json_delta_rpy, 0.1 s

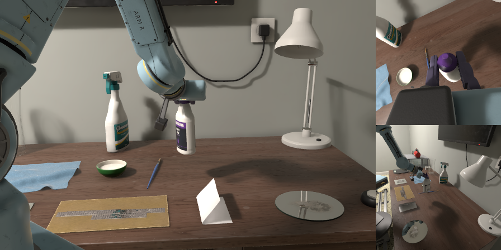R 647 142 222, 77 40 -50, 46 -89 0, 29. Camera -99 -473 399, 76 60 -24, 62 -79 -2

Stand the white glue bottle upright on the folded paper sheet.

{"arm": {"position": {"x": -13.7, "y": -20.1, "z": -0.3}, "grip": 0.26}}
